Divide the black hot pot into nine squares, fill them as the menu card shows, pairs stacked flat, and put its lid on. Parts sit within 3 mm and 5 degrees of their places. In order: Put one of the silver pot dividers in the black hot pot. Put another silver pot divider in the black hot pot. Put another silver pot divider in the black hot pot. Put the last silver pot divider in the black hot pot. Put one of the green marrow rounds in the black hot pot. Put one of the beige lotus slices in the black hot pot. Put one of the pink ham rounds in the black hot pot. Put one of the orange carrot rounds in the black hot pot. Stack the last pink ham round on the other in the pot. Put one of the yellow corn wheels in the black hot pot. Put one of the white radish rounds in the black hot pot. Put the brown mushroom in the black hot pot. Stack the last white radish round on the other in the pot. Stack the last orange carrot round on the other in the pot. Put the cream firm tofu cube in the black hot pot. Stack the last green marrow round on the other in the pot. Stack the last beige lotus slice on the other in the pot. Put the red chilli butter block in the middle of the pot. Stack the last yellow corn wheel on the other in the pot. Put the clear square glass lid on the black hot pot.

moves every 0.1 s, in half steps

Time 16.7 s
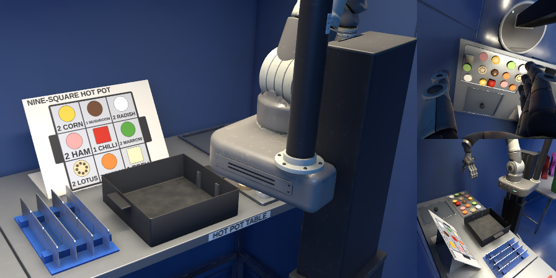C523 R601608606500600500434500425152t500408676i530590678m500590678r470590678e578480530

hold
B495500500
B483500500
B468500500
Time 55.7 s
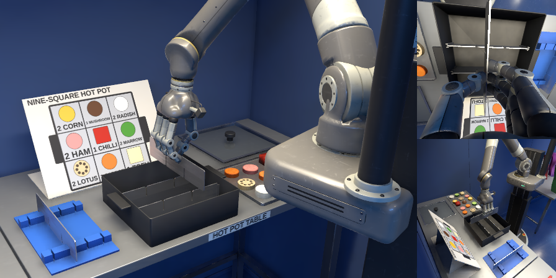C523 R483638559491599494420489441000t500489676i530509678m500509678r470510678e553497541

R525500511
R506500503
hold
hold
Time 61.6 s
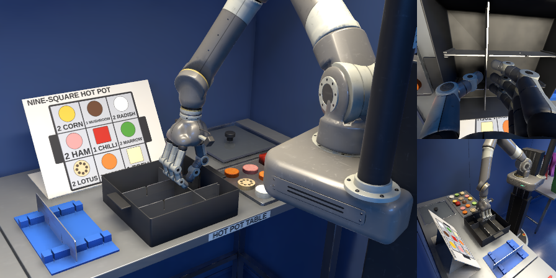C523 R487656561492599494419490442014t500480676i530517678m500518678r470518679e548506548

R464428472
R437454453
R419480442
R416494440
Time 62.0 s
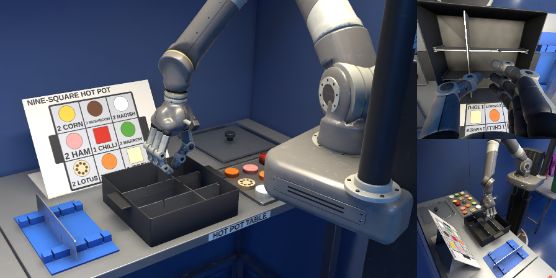C523 R476644552492600494419490442014t500480676i530517678m500518678r470518679e544501541

R417500439
R418500440498498501500
R417500441
R417500441
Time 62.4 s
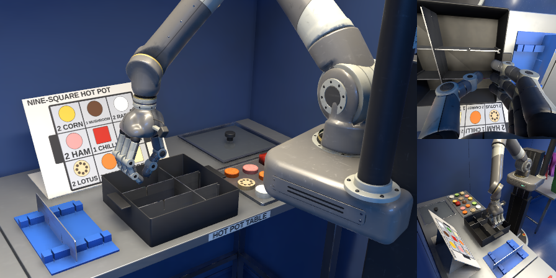C523 R457644539492599494420490441014t500480676i530517678m500518678r470518679e531504537

R417500439
R417500439e443524477
R417500439e445528476
R418500440e445528471
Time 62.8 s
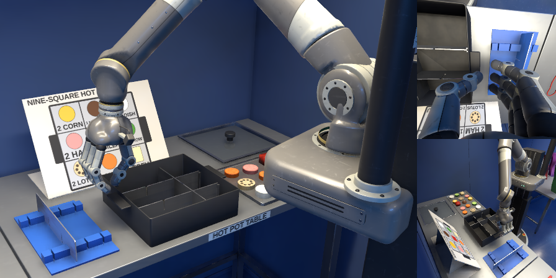C523 R439644526492599493420490441014t500480676i530517678m500518678r470518679e518510531

R419498442e447528468
R421498441501498502500e449530467
R421506441
R427514447
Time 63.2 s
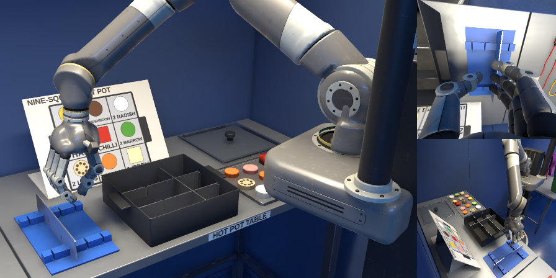C523 R421645513492599494420490440014t500480676i530517678m500518678r470518679e505517524

R450526464
R479532482
R495522496
hold
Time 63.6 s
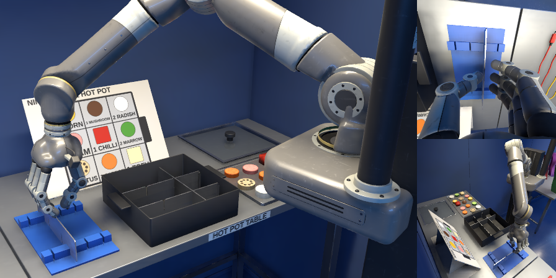C523 R414650508492599494420490440014t500480676i530517678m500518678r470518679e499524521

hold
hold
hold
hold
hold
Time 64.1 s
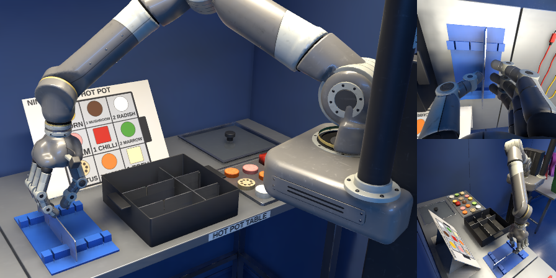C523 R414650508492599494420489440014t500480676i530517678m500518678r470518679e499524521

R494508510
R486518520
R476532527
R475538528
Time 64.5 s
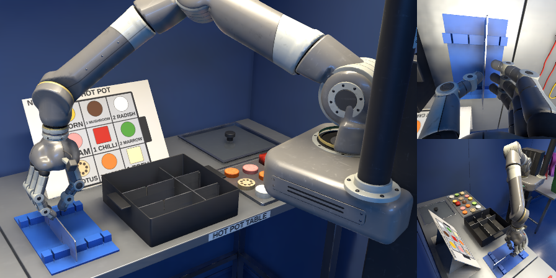C523 R410656512492599494420490440014t500480676i530517678m500518678r470518679e497529522

R482536521
R490528515
R495524507
R499522503501502502500
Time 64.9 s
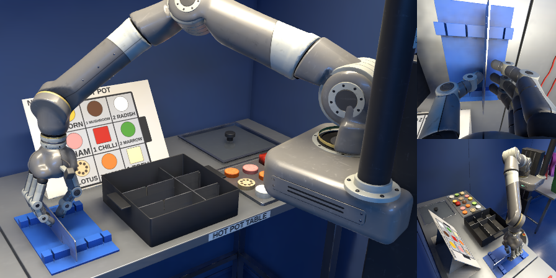C523 R408661515492599494420490440014t500480676i530517678m500518678r470518679e495536523

R501514502
hold
hold
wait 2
Rt500505500i500495500m500496500r500494499
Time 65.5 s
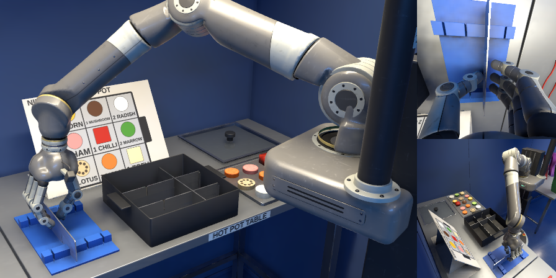C523 R408663515491599494420489441014t500480676i530517678m500518678r470518679e494537523

hold
Rt500505500i500495500m500496500r500494500
Rt500505500i500495500m500496500r500495500
Rt500505500i500495500m500496500r500496500
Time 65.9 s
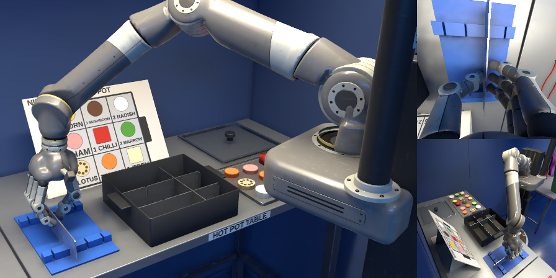C523 R408663515491599494420489441005t500485676i530512678m500514678r470511678e494536523

Rt500505500i500495500m500496500r500495500
Rt500500499i500496500m500496500r500499500
Rt500499499i500500499m500496500
Rt500509497i500496498m500497499r500495498
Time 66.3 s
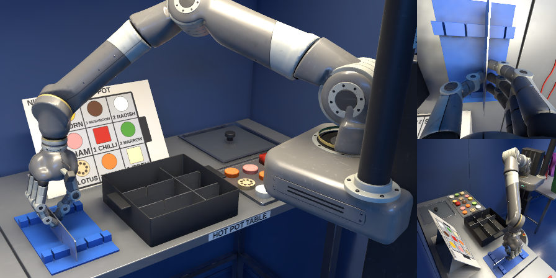C523 R408663515491599494420489441000t500486676i530509679m500509678r470510679e494536523

Rt500517492i500492496m500495497r500492496
Rt500523489i500489496m500492496r500489495
R500490500m500491496r500488495
R499472498t500520490i500489495
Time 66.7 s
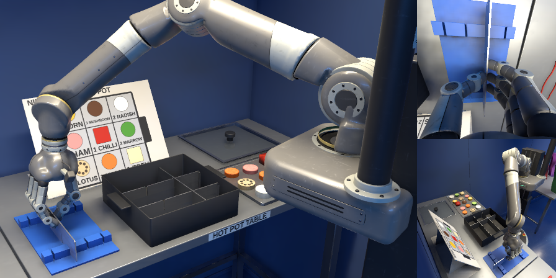C523 R408663515491599494420489441000t500489675i530509678m500509677r470509678e494536523

R499448498
R501422497
R509406504
R523402512
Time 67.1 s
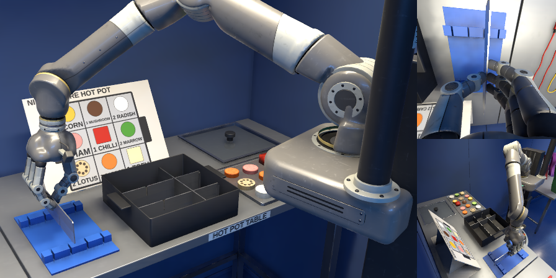C523 R408650515491599494420489441000t500489675i530508678m500509677r470509678e499526522

R547420526499500498500
R575454540e560444533
R592482549
R593496551
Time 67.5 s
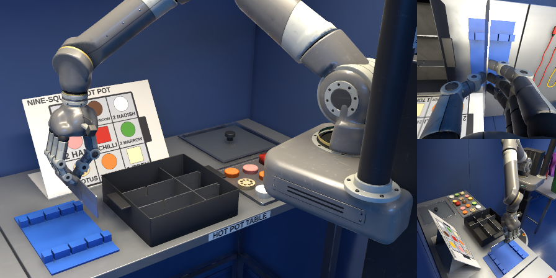C523 R423636523491599494420489441000t500489675i530508678m500509677r470509678e512513527

R590500550
R591502552
R593502555
R598504555
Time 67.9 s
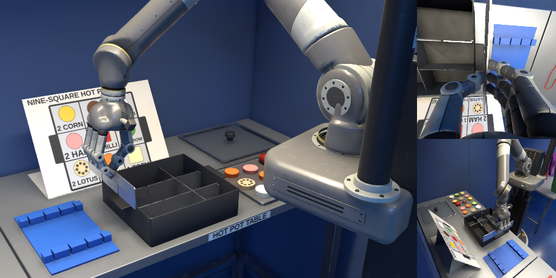C523 R443637534491599494420489441000t500489675i530508678m500509677r470509678e525505533

R598506555
R597506553
R581502546
R559500531
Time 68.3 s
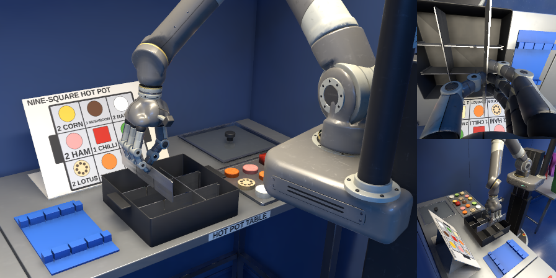C523 R464639546491599494420489441000t500489675i530508678m500509677r470509678e539500537

R532500516
R512500505
hold
hold
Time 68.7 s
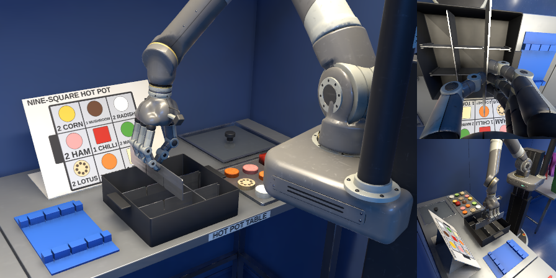C523 R468639548491599494420489441000t500489675i530508678m500509677r470509678e541499538

hold
hold
R501502502504500503500
R501504502507500508500
R501506502505500509500
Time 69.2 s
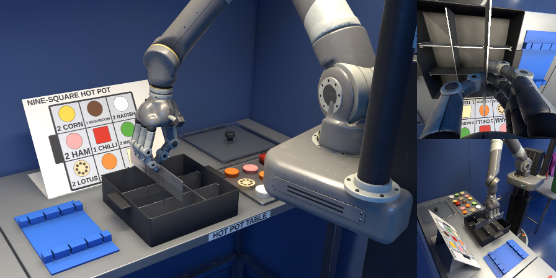C523 R468640548489599496420489441000t500489675i530508678m500509677r470509678e541498537

R502510499504500507500
R502514499
R503512494
R508508489
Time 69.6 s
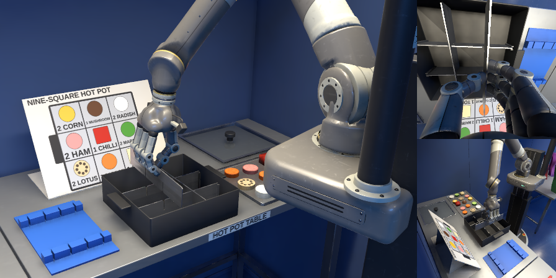C523 R468642548486599498421487440000t500489675i530508678m500509677r470509678e541498537

R509504488
R506506494496500497500
R503512498492500493500
R502516499492500493500
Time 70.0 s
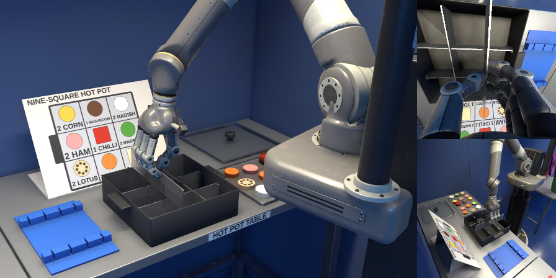C523 R469644547488599496420487441000t500489675i530509678m500509677r470509678e540500539

R501514497494500494500
R503508496
hold
hold
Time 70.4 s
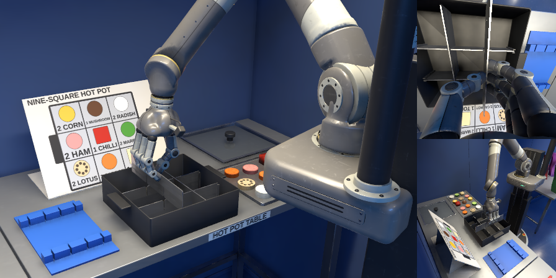C523 R469646548490599494420488441000t500489675i530509678m500509677r470509678e539503541

hold
hold
R503508494497498499500
R503518494
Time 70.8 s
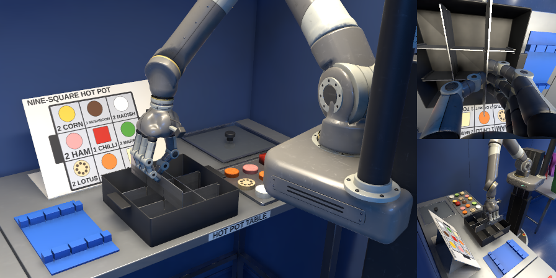C523 R468647548490599493421487440000t500489675i530509678m500509677r470509678e539503541

R504528495
R504534495
R503538494
R503542494
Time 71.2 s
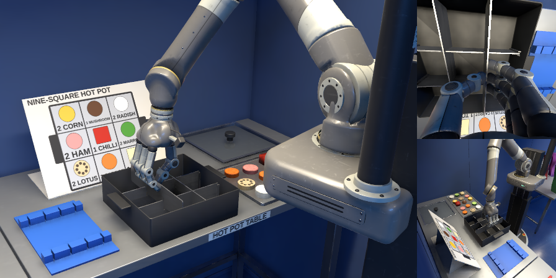C523 R468655548490599493421487441000t500489675i530509678m500509677r470509678e536507543

R504542495t500519491m500491496r500488494
R504540495e483528514
R506530494e487522510
R505520493e490514503
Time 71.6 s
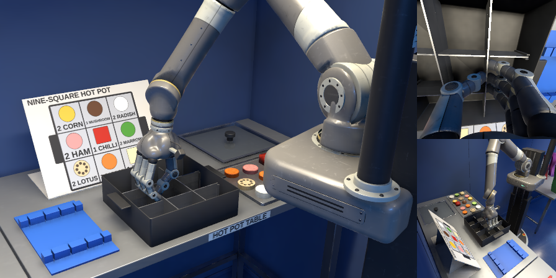C523 R468663548490599493421487440000t500489675i530509678m500509677r470509678e532513546

R505510493e494508501
Re498502501
hold
hold
R503502494t500510496i500494498m500495498r500494497
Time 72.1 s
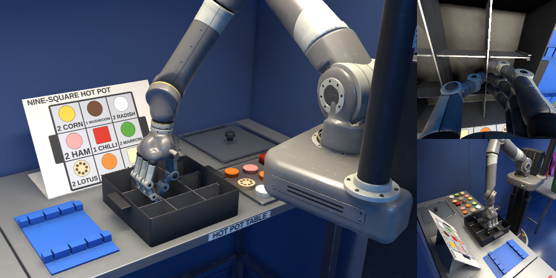C523 R468663548490599493421487440000t500489675i530509678m500509677r470509678e532514546

Rt500501500i500499500m500499500r500499500
Rt500499500i500502500m500502500r500501500
Rt500497500i500503500m500503500r500503500
Rt500497499i500504499m500504499r500504499
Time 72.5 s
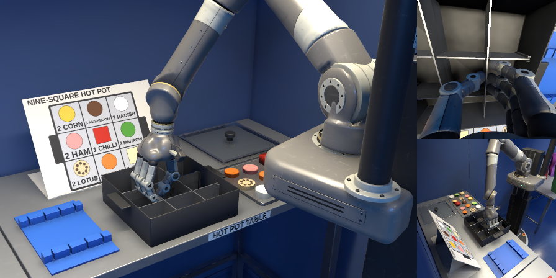C523 R469664547490599492421488440002t500486676i530511678m500511678r470511678e532514546

Rt500494500i500507500m500506500r500507500
Rt500494500
Rt500496500
Rt500498500m500502500
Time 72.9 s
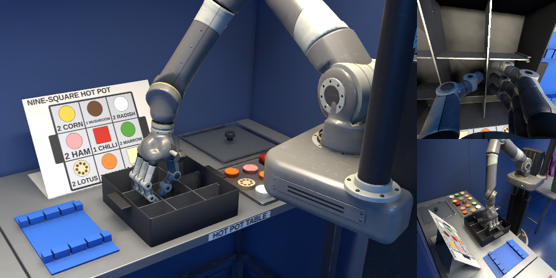C523 R469664547490599492421488440013t500481676i530517678m500517678r470517678e531514546

Rm500501500
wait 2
R500486500
R501468502
R501442502
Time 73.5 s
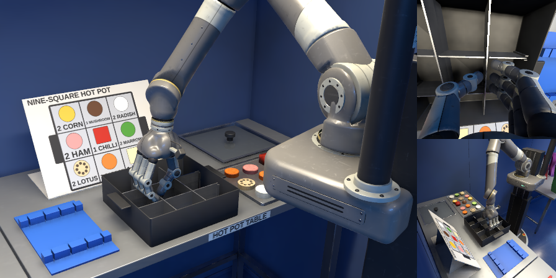C523 R469660547490599492421487440013t500481676i530517678m500517678r470517678e533512545

R501428502
R500438500
R500458500
R500480500
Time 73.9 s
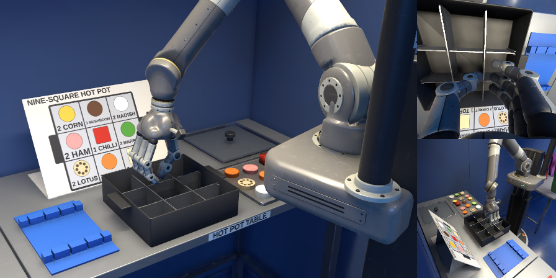C523 R469648547490599493421487440013t500481676i530517678m500517678r470517678e539504542

R500494500
hold
hold
R512496505502496499500t500496500i500504500m500505500r500504500
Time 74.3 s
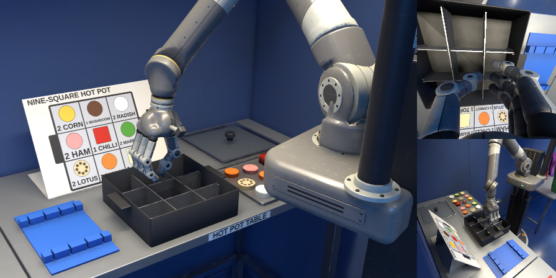C523 R469647547490599492421488440013t500481676i530517678m500517678r470517678e540503542

R526488513503490496500t500487500i500513500m500513500r500513500
R545476523506482494500t500479500i500520500m500518500r500520500
R562466529507474492500t500474500i500523500m500524501r500523500
R569462532507472492500t500472500i500526500m500527501r500526500
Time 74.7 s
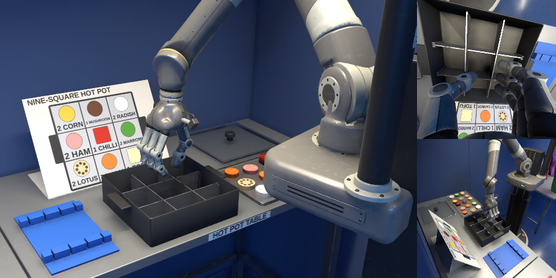C523 R478642552495600495429493430048t500463676i530535679m500534678r470535678e546499540

R566466532507474492500t500471500i500526500m500527501r500526500
R551474526508480493500t500470499i500529499m500529499r500529499
R532484516504486495500t500470499i500525499m500529499r500525499
R514492508t500470500i500527500m500524500r500527500
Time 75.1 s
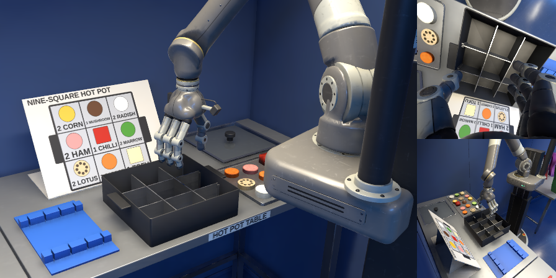C523 R489636557499600500441499419116t500430676i530568678m500569679r470568678e553493537

Rt500481501i500523500m500520500r500523500
Rt500488500
Rm500507499
Rt500496499
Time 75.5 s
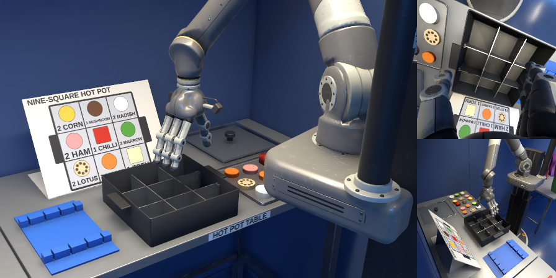C523 R490636558500600499441499419152t500410677i530591678m500589679r470591678e553493537

hold
hold
hold
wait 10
Rt500504502i500497501m500498501r500498501
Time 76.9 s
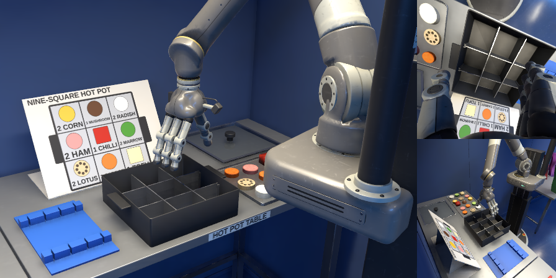C523 R490636558500600499441499419152t500407676i530591678m500590678r470591678e553493537

Rt500532511i500483507m500486506r500488505
Rt500574512i500455512m500459512r500461512
Rt500609496i500441511m500433511r500434511
Rt500612476i500444505m500434505r500435506
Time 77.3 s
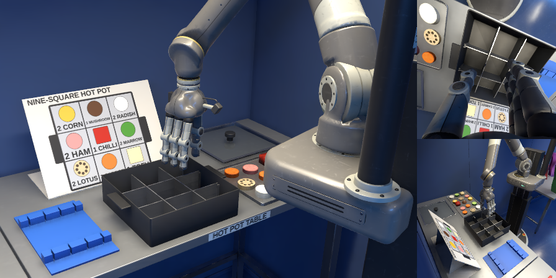C523 R490636558500600499441499419037t500483688i530545691m500544691r470546691e553493537

Ri500465501m500456500
Ri500483499
Rt500525485i500489499m500482498r500490498
Rt500522486i500489498m500477497
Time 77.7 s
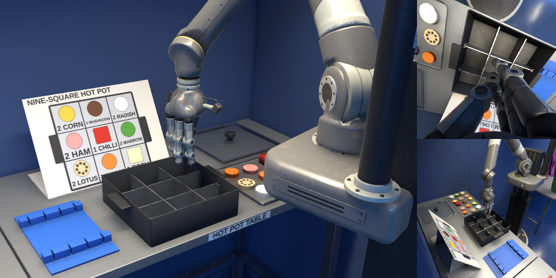C523 R490636558500600499441499419000t500520676i530518690m500536692r470513689e553493537

Rt500521487i500506500r500506500
Ri500506500r500506500
Ri500506500
Ri500494498r500497499
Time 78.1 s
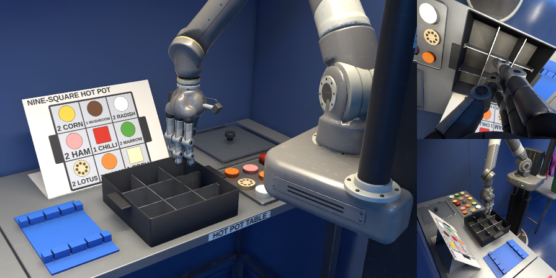C523 R490636558500600499441499419000t500522676i530521690m500537692r470517689e553493537

Ri500491498r500494498
Ri500491498r500494498
Ri500493498r500495498
Rr500495498
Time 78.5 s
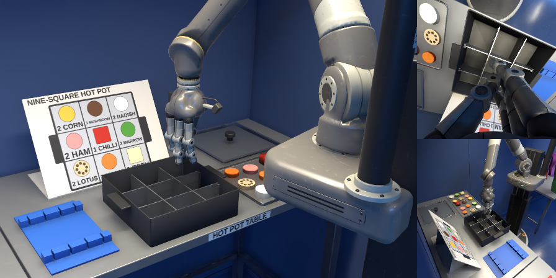C523 R490636558500600499441499419000t500522676i530511687m500537692r470510687e553493537

Ri500497498r500495498
Ri500497498r500496498
Ri500497498r500496498
Ri500495498r500496498
Ri500495498r500496498
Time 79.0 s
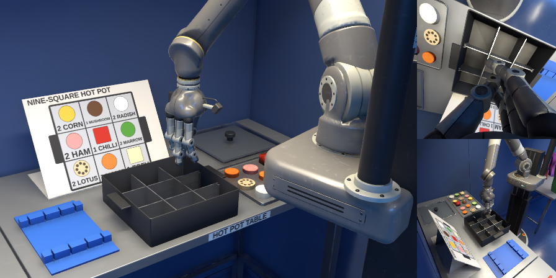C523 R490636558500600499441499419000t500522676i530505684m500537692r470504684e553493537

R508500502i500495498r500496498
R526504510i500497498r500497498
R549508523i500497498r500497498
R577512535498500501500i500498498r500497498
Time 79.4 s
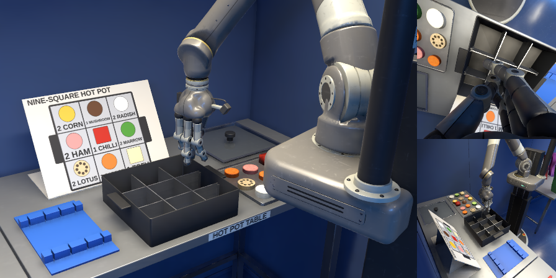C523 R498637561500600499441499419000t500522676i530500682m500537692r470500681e556493537

R592514542497500502500i500497498r500497498
R600516547497500502500i500497498r500497498
R599518550497500504500i500497498r500497498e571508520
R595518547497500502500i500497498r500497498e570512518
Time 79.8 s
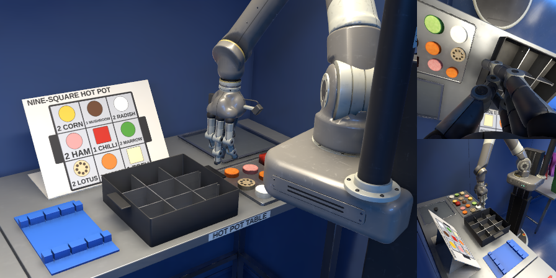C523 R519640571497600497441496419000t500522676i530497679m500537692r470496679e571493540

R598518548497500502500i500497498r500498498e566514516
R599518550i500497498r500498498e564514512
R599518550498500501500i500498498r500498498
R599520550498500501500i500498498r500498497
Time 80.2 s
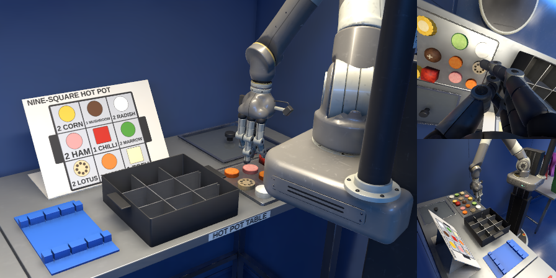C523 R541644582496600495442493419000t500522676i530494677m500537692r470493676e585497543

R590518546498500501500i500498498r500498497
R568514531498500501500i500498497r500497497
R542508518i500498497r500497497
R517502506i500498497r500496497
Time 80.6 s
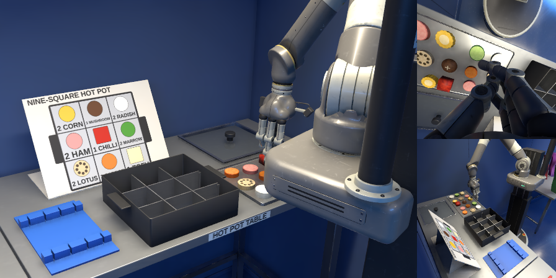C523 R554647588495600493442492419000t500522676i530491673m500537692r470490672e596501545

Ri500497497r500497497
Ri500497497r500497497
Ri500497496r500498497
Ri500497497r500498497
Ri500497496r500498497
Ri500497496r500498497
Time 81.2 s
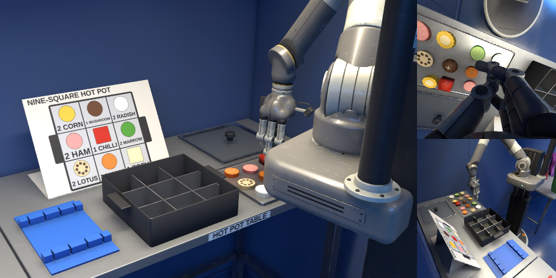C523 R554647588495600494442492419000t500522676i530485666m500537692r470485666e595500545

Rr500498497
Ri500497496r500498496
Ri500497496r500498496
Rr500498496
Ri500498496r500497496
Ri500498496r500497496
Ri500498496r500498496
Ri500498496r500498496
Ri500498496r500498496
Ri500498496r500498496
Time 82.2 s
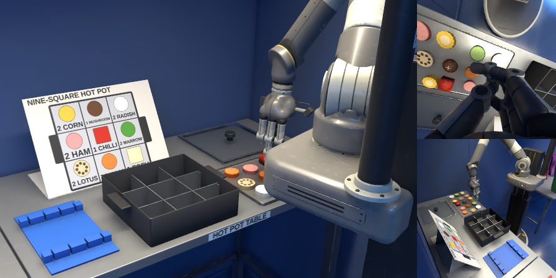C523 R554647588495600494442492419000t500522676i530478654m500537692r470478654e595500545

Ri500498496r500499496
Rt500496502i500498496r500499496
Rt500488505i500499496r500499496
Rt500488505i500499496r500499496
Rt500488504i500499496r500499496
